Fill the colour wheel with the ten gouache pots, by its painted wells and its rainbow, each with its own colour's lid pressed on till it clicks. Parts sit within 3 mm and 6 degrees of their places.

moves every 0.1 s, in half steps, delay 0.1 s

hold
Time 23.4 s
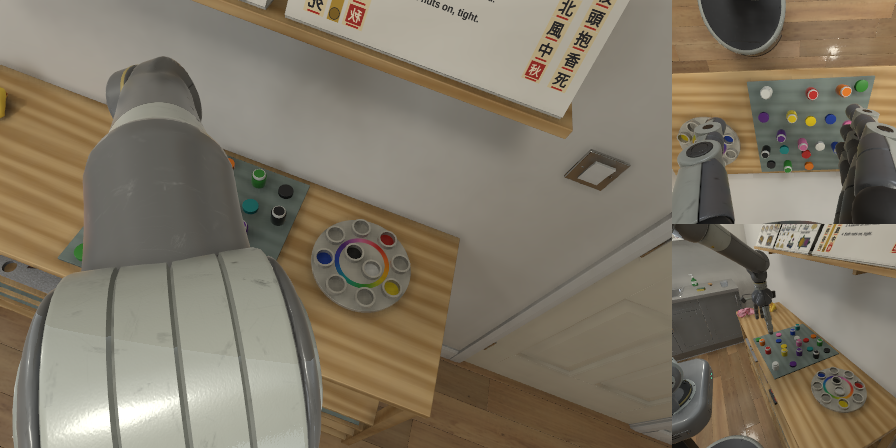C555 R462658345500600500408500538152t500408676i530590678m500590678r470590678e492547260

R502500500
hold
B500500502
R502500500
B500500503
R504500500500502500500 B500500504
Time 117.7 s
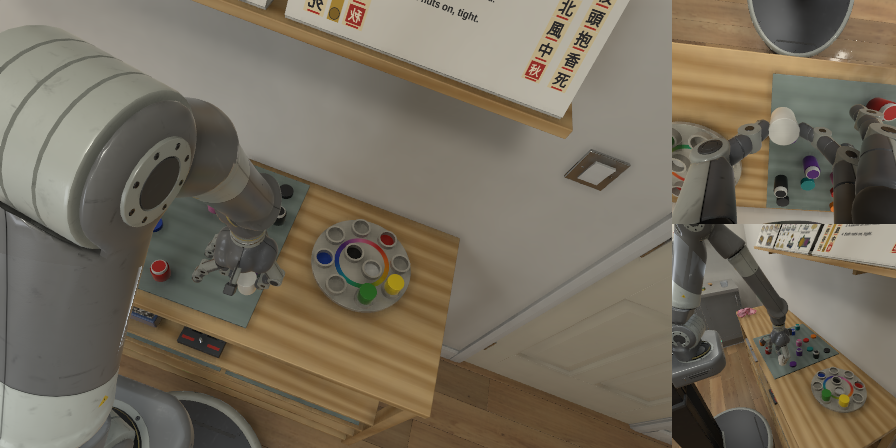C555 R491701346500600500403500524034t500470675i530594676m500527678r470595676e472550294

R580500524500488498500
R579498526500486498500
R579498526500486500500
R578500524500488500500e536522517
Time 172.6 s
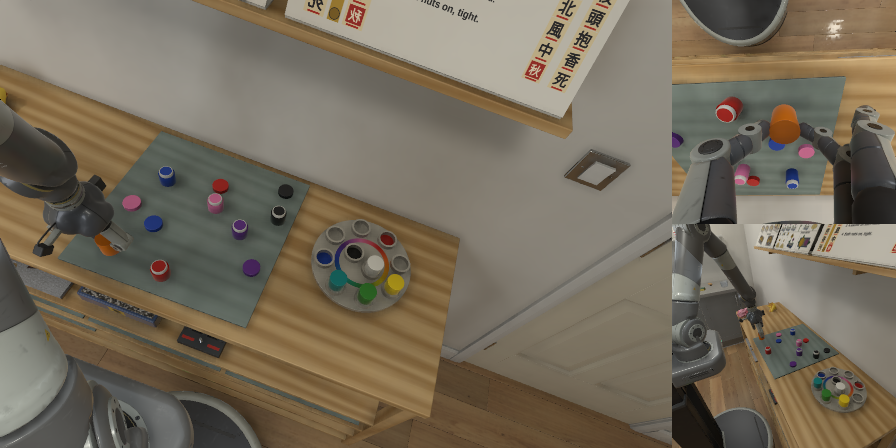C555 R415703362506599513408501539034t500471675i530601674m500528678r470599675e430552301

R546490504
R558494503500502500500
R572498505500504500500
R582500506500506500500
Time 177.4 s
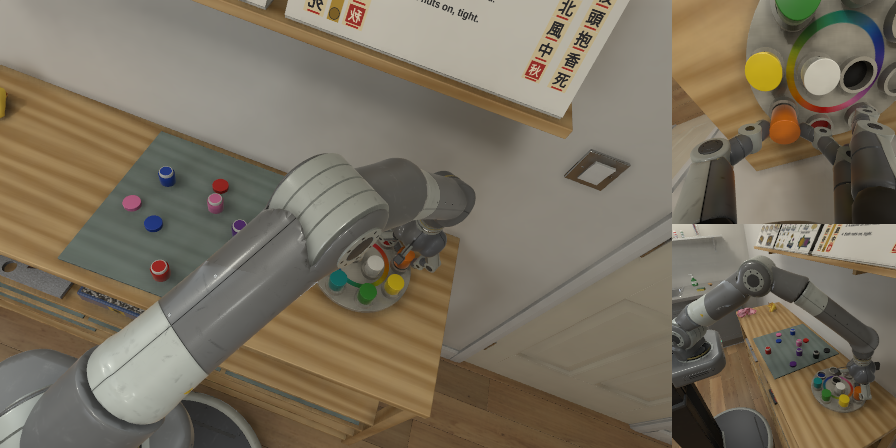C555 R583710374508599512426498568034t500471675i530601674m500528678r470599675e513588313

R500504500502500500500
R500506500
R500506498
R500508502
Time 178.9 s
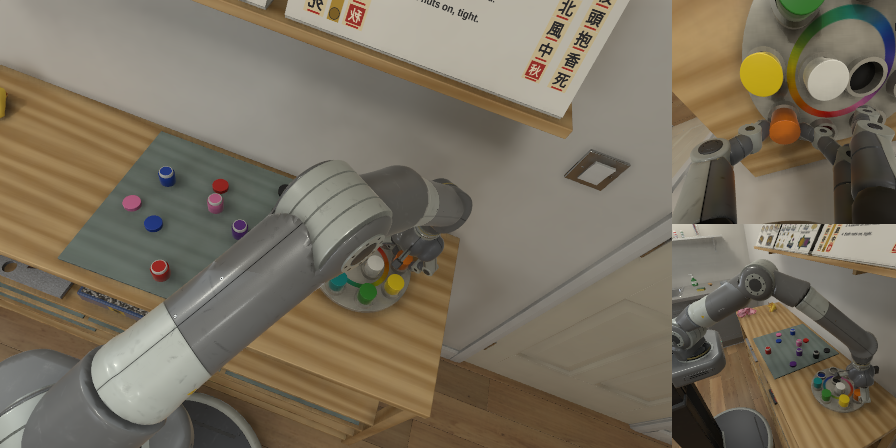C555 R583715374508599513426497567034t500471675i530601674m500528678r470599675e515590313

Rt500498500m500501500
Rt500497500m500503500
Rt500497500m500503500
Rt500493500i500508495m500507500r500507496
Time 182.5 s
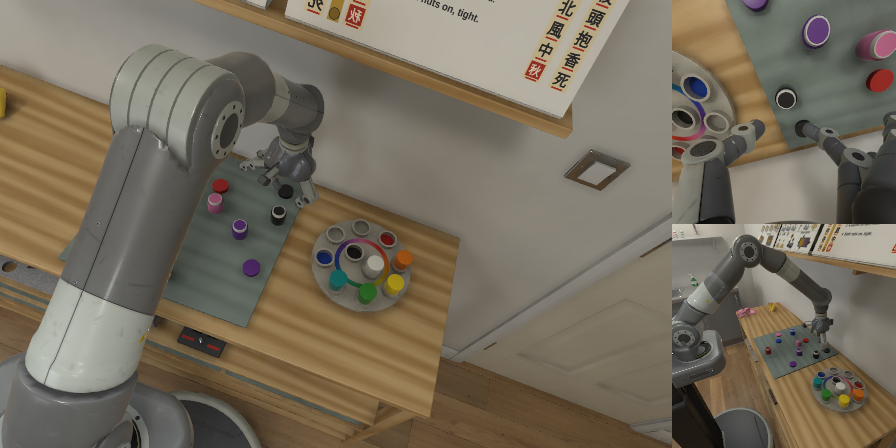C555 R504702406503600504422500563051t500462675i530624657m500536678r470623659e474575329

R401500538496496502500
R403502539496496502500
R403502539496498503500
R405504535e453520524
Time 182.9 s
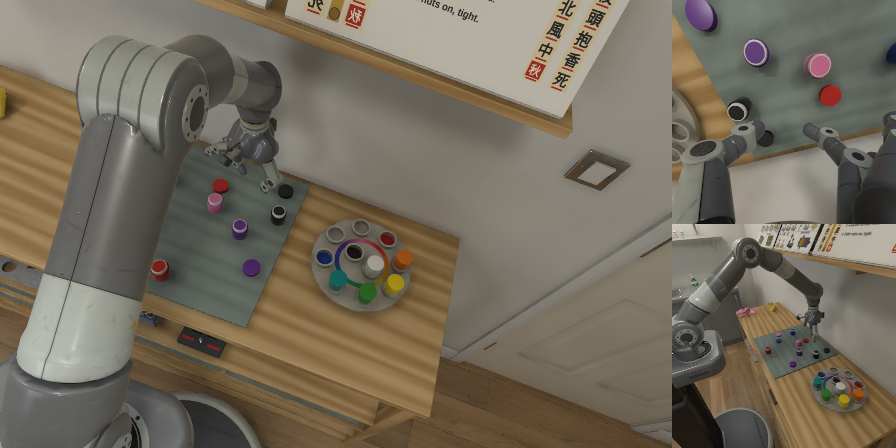C555 R483702415502600501421501561051t500462675i530624657m500536678r470623659e464577334

R411510534
R432526526
R468548514
R491556505
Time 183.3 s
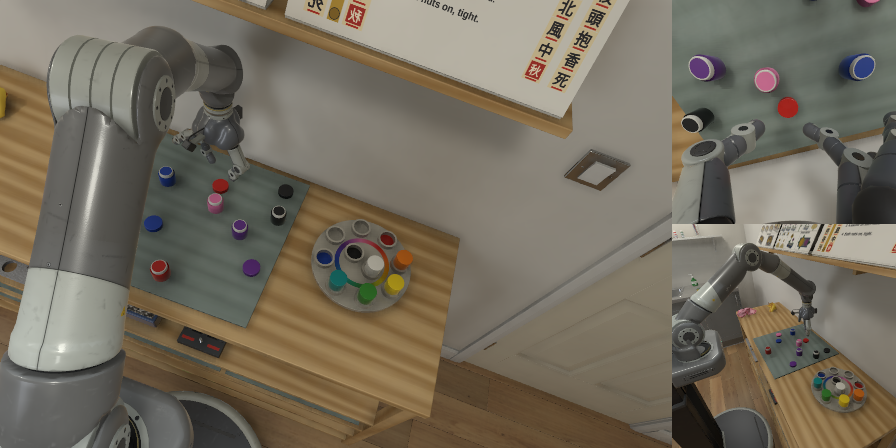C555 R464705422501600499421501561051t500462675i530624657m500536678r470623659e455583339

R500550502
R500536500
R500524500
R502514500
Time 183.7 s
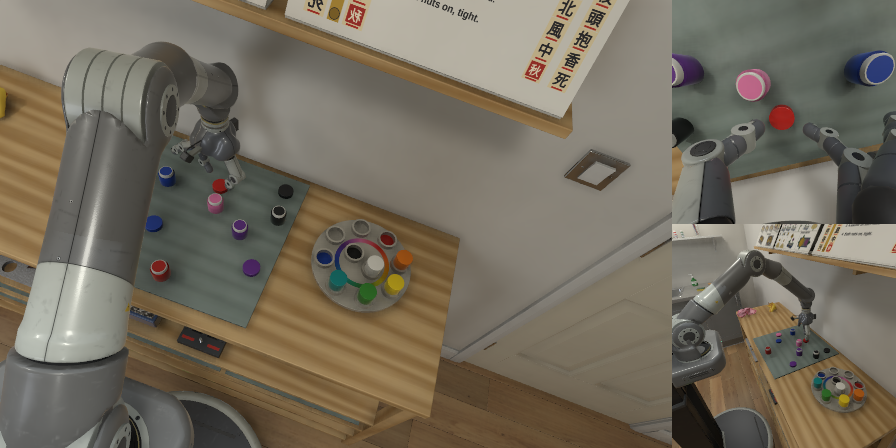C555 R462716422500600499421501561051t500462675i530624657m500536678r470623659e454589343

hold
hold
hold
R500504498
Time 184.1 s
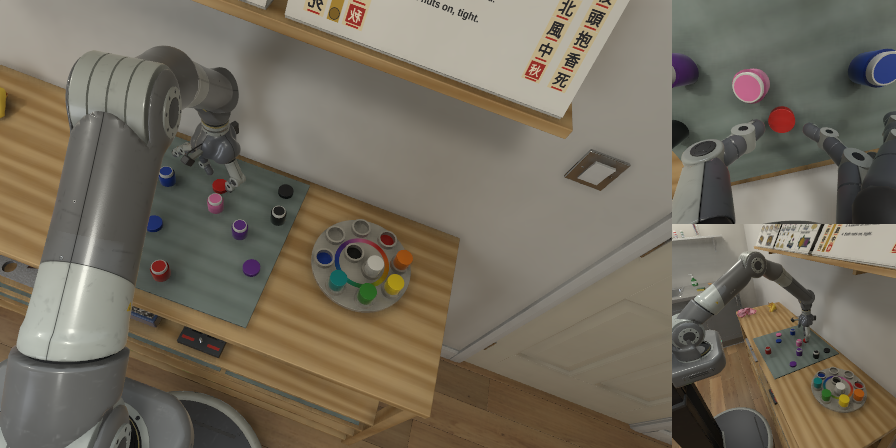C555 R462718422500600500421501561051t500462675i530624657m500536678r470623659e455590343

R502508498
R502512496
R502514498
R502514498
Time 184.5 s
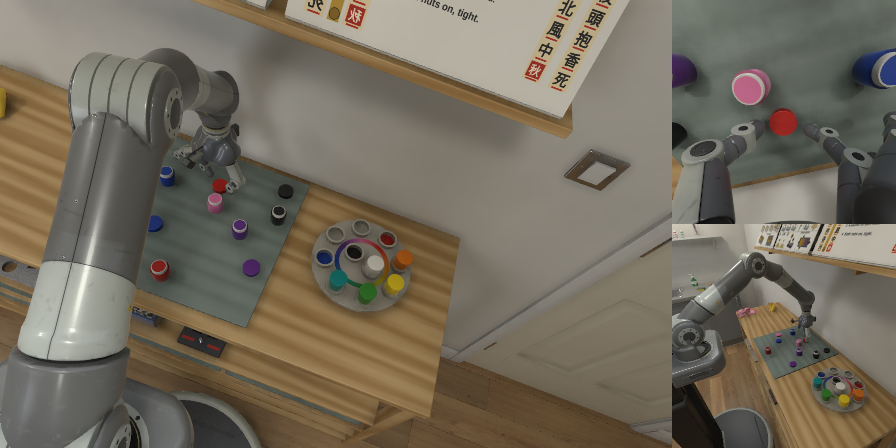C555 R463720422500600500421501561051t500462675i530624657m500536678r470623659e455590344

R500514500
R500510500
R500506500
hold
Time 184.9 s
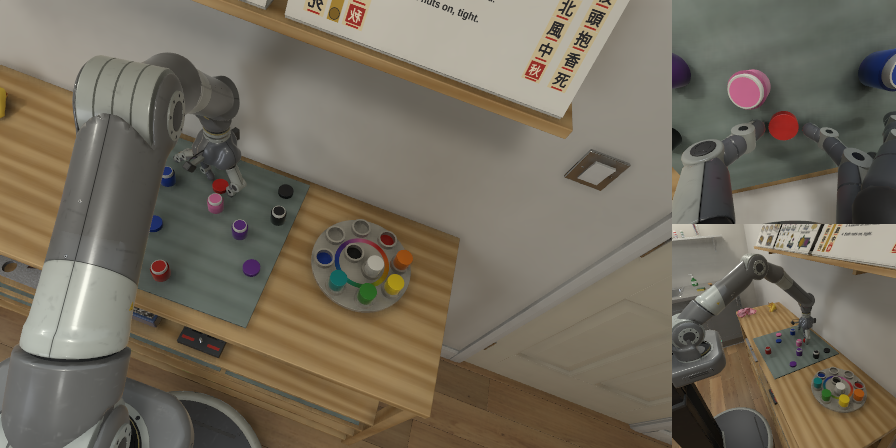C555 R463723422500600500421500561051t500462675i530624657m500536678r470623659e455592345

hold
Rt500504500m500496500r500502498
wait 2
Rt500504500m500496500
Rt500504500m500496500
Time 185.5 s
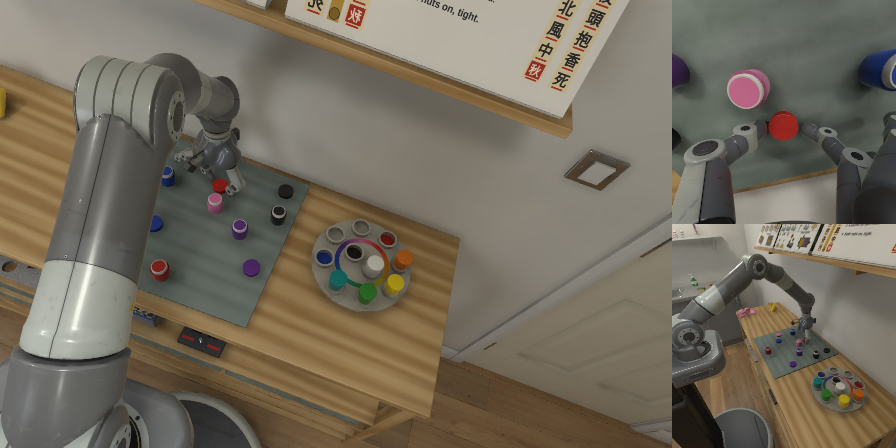C555 R463723422500600500421500561046t500465675i530624657m500534678r470622659e455592345

Rt500504500m500496500
Rt500504500m500496500
Rt500504500m500496500
Rt500499500m500499500
Rt500502500i500498502m500494499r500501499
Rt500504499i500495505m500491498r500496503
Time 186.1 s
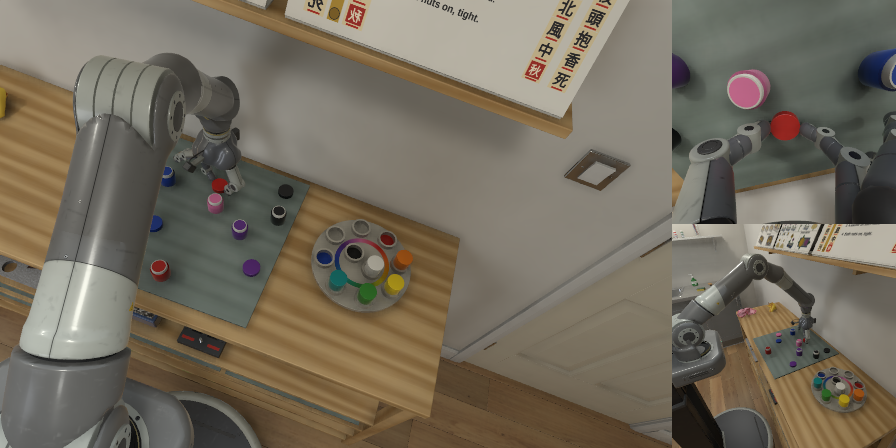C555 R463723422500600500421500561039t500469676i530624657m500532678r470622660e455592345

Ri500493506r500492506
Rt500506499i500492506m500491498r500492506
Ri500492506r500495504
Ri500492506r500499501
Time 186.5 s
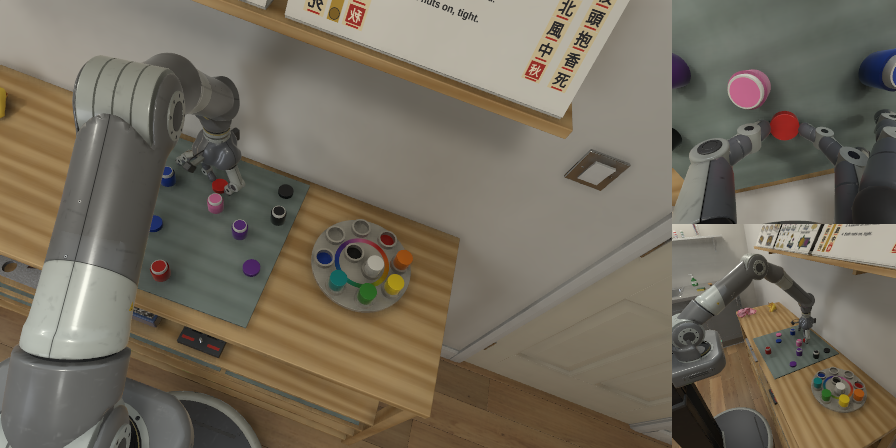C555 R463723422500600500421501561037t500470676i530616663m500530678r470609669e455592345

R500498500i500492505
R500496500i500492505r500499500
R500488500i500492505
R500478500t500504499i500492505m500495499r500501499
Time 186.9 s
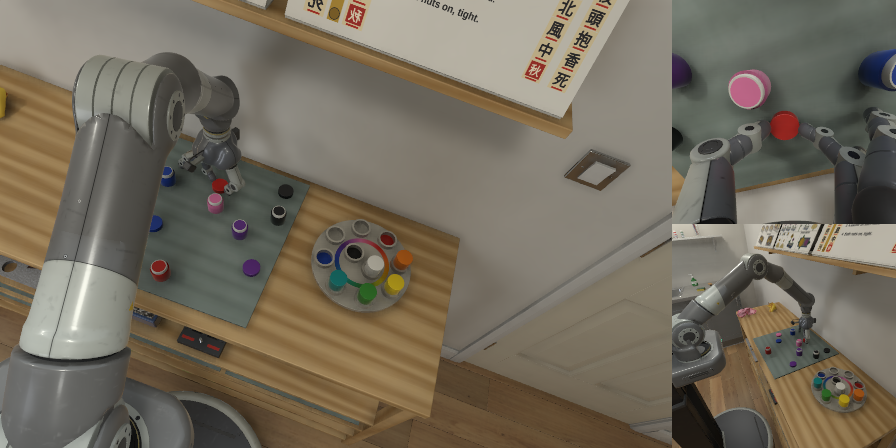C555 R463722422500600500421501561037t500470676i530607670m500530678r470607671e455592345

R500470500t500502499i500496502m500497499r500507495
R500462500i500502499r500510493
R500454498i500506497m500496499r500510493
R499448492i500506496r500509493
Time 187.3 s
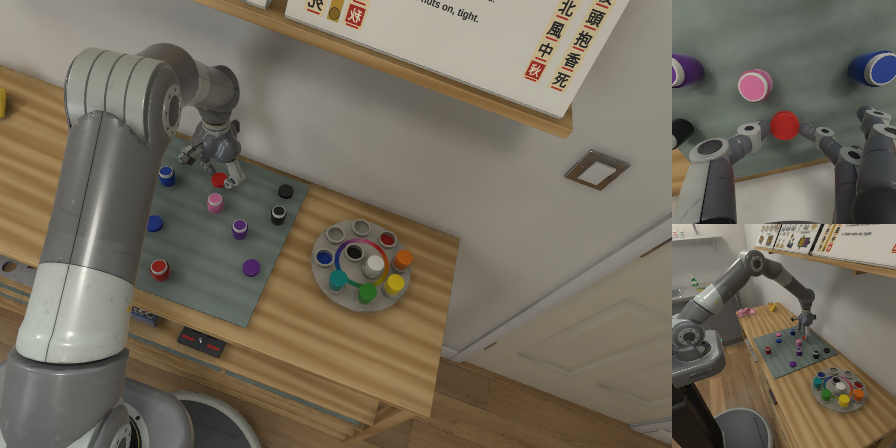C555 R463715422500600500421500561038t500470676i530603672m500531678r470607671e455588342

R493460475500498500500
R482480447500492500500i500503498r500507495
R474496428498488500500
R473500422498488500500
